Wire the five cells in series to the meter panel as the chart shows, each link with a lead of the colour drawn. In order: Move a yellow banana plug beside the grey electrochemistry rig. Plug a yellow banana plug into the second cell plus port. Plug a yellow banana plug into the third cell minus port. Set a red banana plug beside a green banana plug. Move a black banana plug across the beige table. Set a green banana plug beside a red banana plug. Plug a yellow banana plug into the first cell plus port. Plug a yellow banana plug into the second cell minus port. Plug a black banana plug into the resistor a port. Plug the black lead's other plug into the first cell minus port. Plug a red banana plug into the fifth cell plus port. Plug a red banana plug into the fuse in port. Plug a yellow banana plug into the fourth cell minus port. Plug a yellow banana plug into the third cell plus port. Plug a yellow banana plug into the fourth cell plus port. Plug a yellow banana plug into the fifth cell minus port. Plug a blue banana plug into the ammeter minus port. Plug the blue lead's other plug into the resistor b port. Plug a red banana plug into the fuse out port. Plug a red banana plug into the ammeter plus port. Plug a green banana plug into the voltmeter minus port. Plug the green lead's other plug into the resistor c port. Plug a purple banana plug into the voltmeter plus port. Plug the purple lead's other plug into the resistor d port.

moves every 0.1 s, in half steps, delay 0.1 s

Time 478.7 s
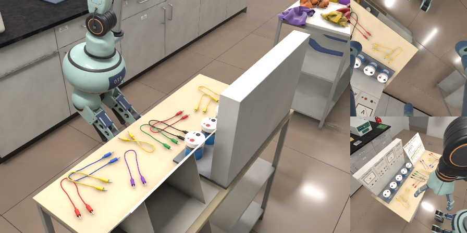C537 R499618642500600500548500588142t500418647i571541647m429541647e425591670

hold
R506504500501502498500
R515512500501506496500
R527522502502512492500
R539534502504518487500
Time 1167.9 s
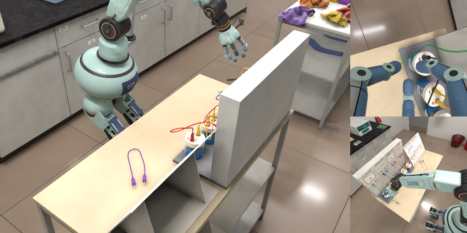C537 R571693613545589505520495402027t500479646i519511646m481510647e471602645

R484522505496472520500
R484524505496472520500
R486526506498472520500
R487526507498472520500
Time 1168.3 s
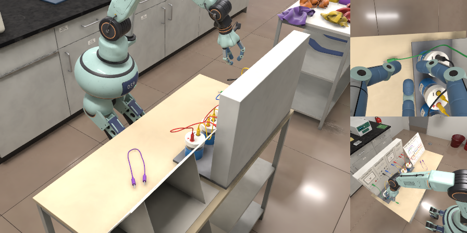C537 R567698614530595510541497409027t500479646i519511646m481510647e476605642

R489528507498472520500
R489528507498472518500
R490526505498472518500
R492526504498472520500
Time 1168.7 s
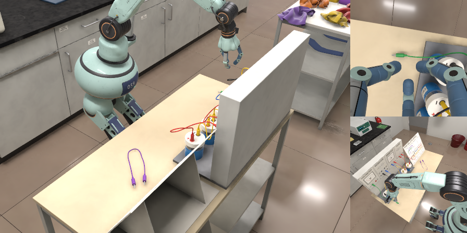C537 R564704616514598514559503419027t500479646i519511646m481510647e482610640

R495526503500472521500
R497528503500472519500
R497528501500472519500
R499526502498472518500
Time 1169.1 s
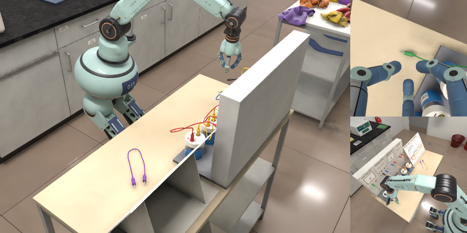C537 R563710616496599515574513434027t500479646i519511646m481510647e490617638

R501528503498472520500
R501526503500472521500
R500528500500474519500
R499540502502474521500
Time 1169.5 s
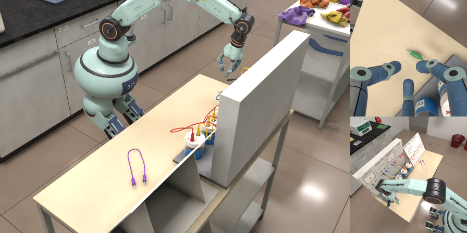C537 R563716617479597512583524451027t500479646i519511646m481510647e499626638

R501554503502478521500
R502568501503488518500
R500574500502496513500
R498558499502498507500
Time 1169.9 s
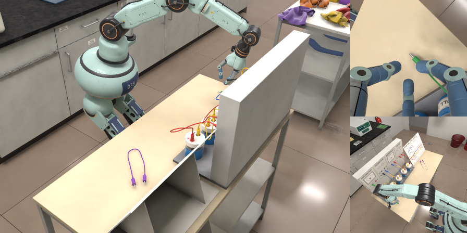C537 R562729617465593511584536460027t500479646i519511646m481510647e508640636

R498538499501500504500
R498516499
R500506500500500500500
hold
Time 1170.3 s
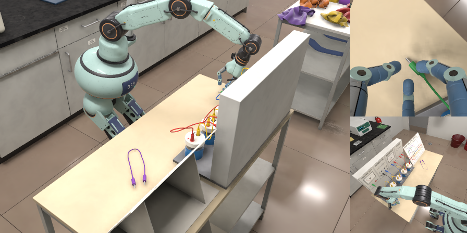C537 R562734617463592511583538460027t500479646i519511646m481510647e509643636

hold
R504512495
R507524492
R504524493
R499516497
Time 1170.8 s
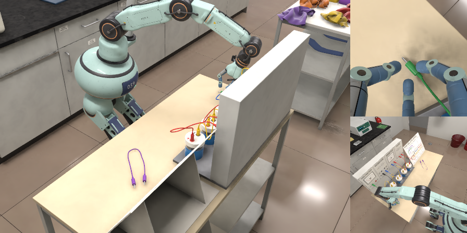C537 R563738615463592511583538460027t500479646i519511646m481510647e510647635

R498512499
R498510499
R501508498
R501506498
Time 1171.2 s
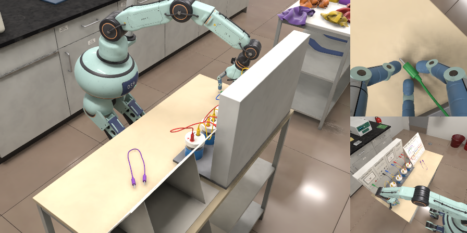C537 R563740615463592511583538460027t500479646i519511646m481510647e511647635

R501506498
R499506497
R500506500
R500506500
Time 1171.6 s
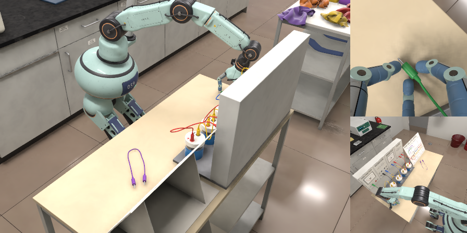C537 R563741615463592511584538460026t500479646i518510646m481510647e511648635

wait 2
R500504500i501502502m500501500
Ri501503502
Rm501502500
hold
Ri502504502
Ri502505502
R498506499t500504501i498501502m504499500
Ri497500501m503498500
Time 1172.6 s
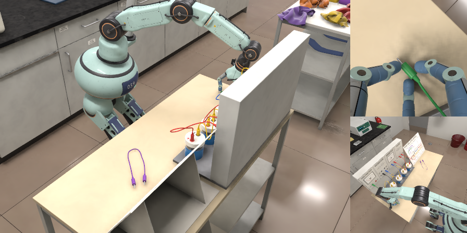C537 R563741615464592511584538460024t500479646i517509646m482510647e511648635

R498508499t500504500i496499501m504497500
Rt500501499i499501500m501499499
R498508499t500504498i496499498m504498498
R498508499t500505497i495499497m505498497
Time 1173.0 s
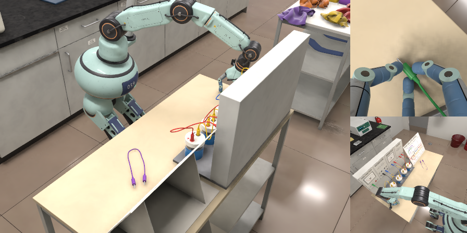C537 R563742615463592511584538460017t500482646i514506645m486508646e511649634

Ri496499498m505498498
R500506500t500505498m503498498
hold
hold
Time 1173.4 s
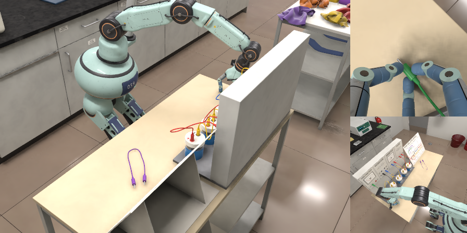C537 R563742615463592511583538460015t500483646i513506644m487507645e511649634

R500504500
R498502499
R498500499
R500498500
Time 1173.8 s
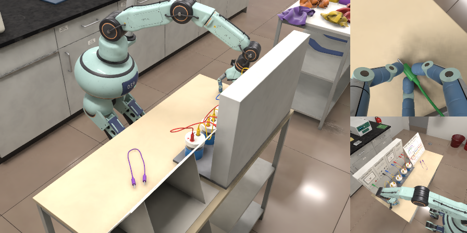C537 R562742615463592511583538460015t500483646i513507645m487507645e511648634

R502494501i496497498m504498498
R502490501t500505498i495496497m506497497
R500486500i493495497m508497497
R497484501t500504499i492496497m508497497
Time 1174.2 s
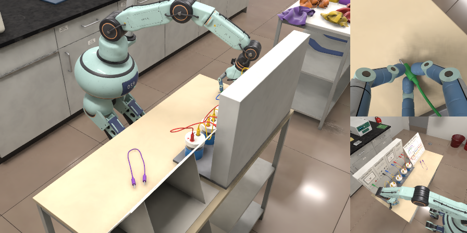C537 R563740615463592511583538460010t500487644i512505644m488506644e511647635

R497482501i492498497
R497480501i491498496m507498497
R497482501t500502499
R496484501i491498496m508498496
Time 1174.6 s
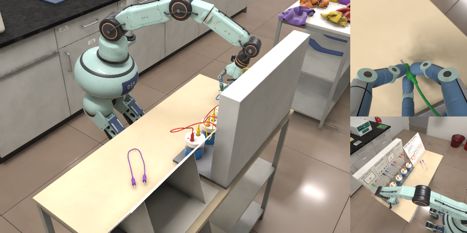C537 R562736615463592511584538460009t500488644i512504645m489505644e510644635

R497490501
R497494501i491499496m508499496
hold
R500498500
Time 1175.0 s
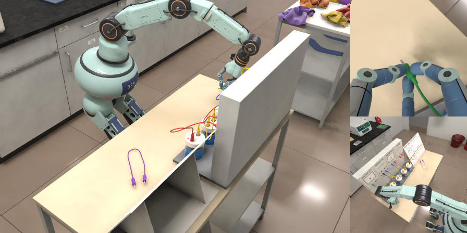C537 R561734616463592511584538460009t500488644i512505645m489506644e509643635

Rt500501500
hold
R500498500
R499488502498496499500i490499495m509499496
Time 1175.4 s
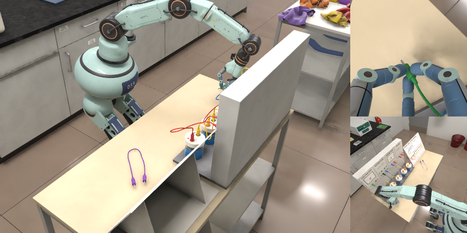C537 R562734616463592511583538460009t500488645i512505645m489506644e509643635

R499476504497490497500
R496460505494482494500
R496450505490476491500
R498444506490472491500
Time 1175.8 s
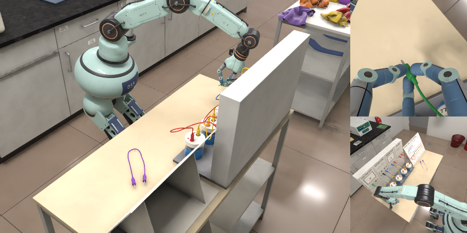C537 R561726616466594503589533469009t500488645i512505644m489506644e505635639

R498444506490470493500
R496444505488468492500t500500499
R494448505488468492500i489499495m510499496
R496450505488468492500
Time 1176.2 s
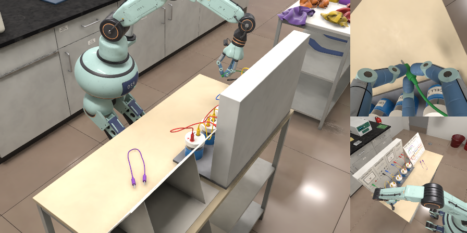C537 R560715617474596488596525489009t500488644i512505644m489506644e499623644

R499452502489468495500t500500501
R499454502489470496500
R499456504489468496500
R494458505489466496500m510498495
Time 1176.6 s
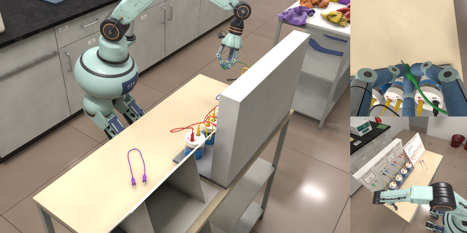C537 R560704617482595474597521510009t500488645i512505644m489507645e492615649

R494460505489468496500
R497462503488468498500
R499462502487468500500
R498462499487468500500
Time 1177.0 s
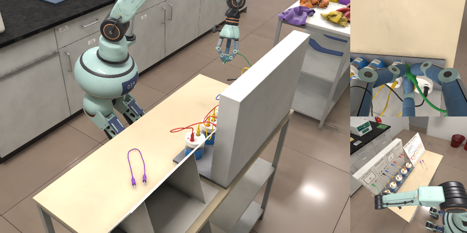C537 R560696617491592463592522532009t500488645i512505644m489507644e485608652

R498464499489468501500
R498466499489468501500t500499500i488499495
R497466497487468500500m511498495
R494466498487468500500
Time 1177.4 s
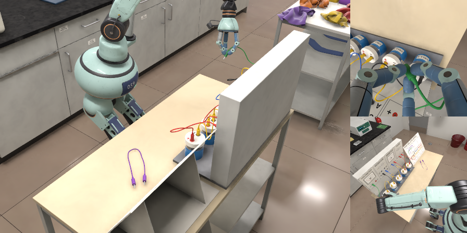C537 R560688617501589454582526551010t500487645i511505644m489507644e478603654

R492464500485468500500t500504498i493498497m507496497
R494464500485468502500
R496464499485470502500
R497460495485470502500t500502499m508497496
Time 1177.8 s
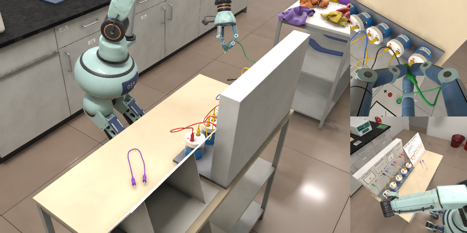C537 R559680616512583446568533566009t500489644i512505644m488506645e469599656

R497456495485470502500i492498496
R497456495483470501500
R495456494482470498500
R495456490481470500500
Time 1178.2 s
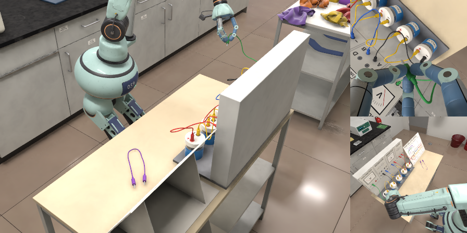C537 R559671615525576440552542575009t500489644i511505644m488506645e461595657

R496456486480472502500m509498496
R498462487480474502500
R498466487480474502500
R497470484480474504500i492499496
